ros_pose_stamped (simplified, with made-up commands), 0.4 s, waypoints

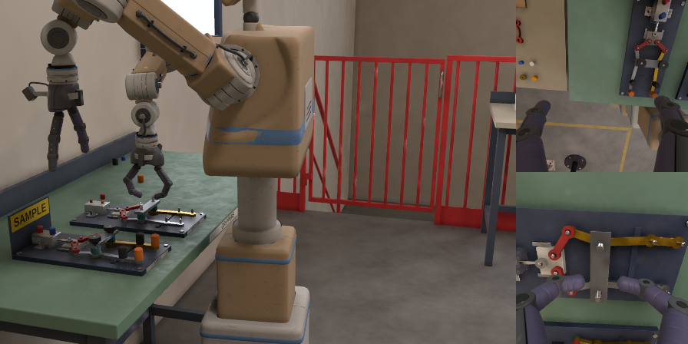R 316 -86 929, 2 0 -100, -99 12 -2, 36, tips 0 -27 130, 0 25 131. L 338 316 1152, 0 0 -100, 0 -100 0, 126, tips 0 75 146, 0 -74 147. Base. Camera -238 1500 1472, 15 -95 -27, -99 -16 0
right_pose: {position: {x: 0.3161, y: -0.0864, z: 0.9290}, orientation: {x: -0.662, y: 0.750, z: -0.005, w: 0.006}}
right_gripper: {position: 0.0356}
right_thumb: {thumb_x: 0.0000, thumb_y: -0.0273, thumb_z: 0.1304}
right_index: {index_x: 0.0000, index_y: 0.0249, index_z: 0.1311}
left_pose: {position: {x: 0.3380, y: 0.3159, z: 1.1518}, orientation: {x: 1.000, y: 0.000, z: -0.001, w: 0.001}}
left_gripper: {position: 0.1261}
left_thumb: {thumb_x: 0.0000, thumb_y: 0.0746, thumb_z: 0.1460}
left_index: {index_x: 0.0000, index_y: -0.0740, index_z: 0.1466}
base: {forward: 0.0000, left: 0.0000, turn_left: 0.000}

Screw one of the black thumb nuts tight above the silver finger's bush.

right_pose: {position: {x: 0.3172, y: -0.0863, z: 0.9360}, orientation: {x: -0.662, y: 0.749, z: -0.005, w: 0.005}}
right_gripper: {position: 0.0348}
right_thumb: {thumb_x: 0.0000, thumb_y: -0.0256, thumb_z: 0.1304}
right_index: {index_x: 0.0000, index_y: 0.0255, index_z: 0.1310}
left_pose: {position: {x: 0.3381, y: 0.3160, z: 1.1518}, orientation: {x: 1.000, y: 0.000, z: -0.001, w: 0.000}}
base: {forward: 0.0000, left: 0.0002, turn_left: 0.000}
